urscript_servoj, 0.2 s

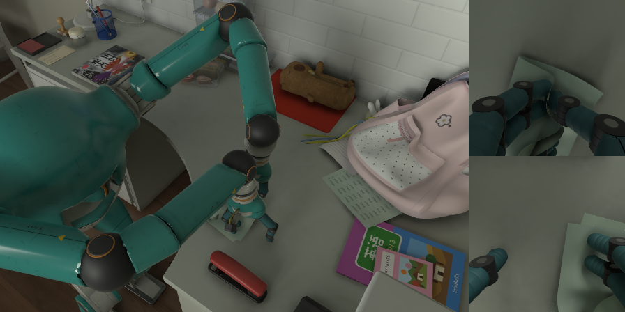R joints 133 16 -80 73 91 -83 -103, 496 177 23, 12 7 -99, -98 -16 -13, 74, tips 0 -47 145, 12 46 146, -12 44 146. L joints -11 136 42 114 -56 69 55, 431 253 38, -11 -5 -99, 98 16 -12, 0, tips 0 7 146, 12 -3 147, -12 -5 147. Torso joints 269. Camera 754 -259 829, -40 56 -73, 82 57 -1
servoj([2.3246, 0.2806, -1.4001, 1.2737, 1.5903, -1.4541, -1.8021]) # right
rq_move(105) # right
set_thumb([0.000, -0.047, 0.145]) # right
set_index([0.012, 0.046, 0.146]) # right
set_middle([-0.012, 0.044, 0.146]) # right
servoj([-0.1842, 2.3667, 0.7414, 1.9852, -0.9804, 1.2032, 0.9565]) # left
rq_move(255) # left
set_thumb([0.000, 0.007, 0.146]) # left
set_index([0.012, -0.003, 0.147]) # left
set_middle([-0.012, -0.005, 0.147]) # left
set_torso([0.269])

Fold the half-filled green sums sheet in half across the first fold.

servoj([2.3182, 0.2798, -1.4094, 1.2849, 1.5751, -1.4392, -1.7892]) # right
rq_move(98) # right
set_index([0.012, 0.050, 0.147]) # right
set_middle([-0.012, 0.046, 0.146]) # right
servoj([-0.1853, 2.3676, 0.7167, 2.0208, -1.0595, 1.1307, 1.0085]) # left
set_thumb([0.000, -0.020, 0.129]) # left
set_index([0.012, 0.018, 0.135]) # left
set_middle([-0.012, 0.016, 0.135]) # left
